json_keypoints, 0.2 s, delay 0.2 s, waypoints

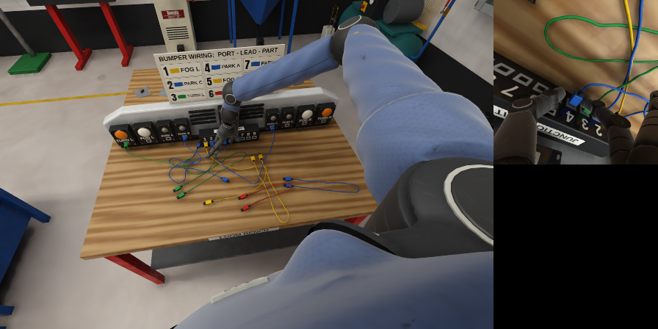R 850 -349 905, 27 1 -96, -16 99 -4, 81, tips 0 -31 180, 15 126 155, -15 19 179. Base. Head -30 53. Camera 121 -46 1752, 52 -30 -80, -51 -86 0
{"arm": {"points": [816.9, -349.3, 1020.3, 857.7, -398.5, 906.9, 841.5, -298.8, 902.8], "thumb": [0.0, -30.7, 180.2], "index": [15.2, 126.4, 155.2], "middle": [-15.2, 19.4, 178.9]}, "base": [0.0, 0.0, 0.000], "head": [-0.532, 0.918]}

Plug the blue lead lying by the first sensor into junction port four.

{"arm": {"points": [807.8, -340.5, 1022.2, 848.3, -392.7, 909.4, 826.4, -291.9, 902.3], "thumb": [0.0, -31.2, 180.6], "index": [15.2, 125.4, 156.2], "middle": [-15.2, 21.4, 175.1]}, "base": [0.0, 0.1, 0.000]}
